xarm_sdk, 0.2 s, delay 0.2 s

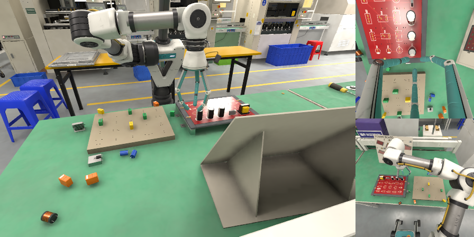R 631 -17 80, 3 1 -100, 84 -55 2, 35, tips 0 -24 199, 21 12 199, -20 12 199. Base. Camera 1186 -255 398, -81 26 -53, 30 95 0
arm.set_servo_cartesian([631.4, -16.5, 80.5, 179.0, -1.5, 56.8])
arm.set_gripper_position(169)
arm.move_thumb(0.0, -23.6, 199.1)
arm.move_index(21.1, 12.0, 198.9)
arm.move_middle(-20.4, 11.8, 199.2)
base.move(0.0, 0.0, 0.0)

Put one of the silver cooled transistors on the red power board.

arm.set_servo_cartesian([654.6, -129.5, 85.4, 187.5, -7.8, 42.5])
arm.set_gripper_position(222)
arm.move_thumb(0.0, -29.8, 199.7)
arm.move_index(24.9, 14.5, 199.2)
arm.move_middle(-24.7, 14.3, 199.5)
base.move(-0.2, 0.0, 0.0)
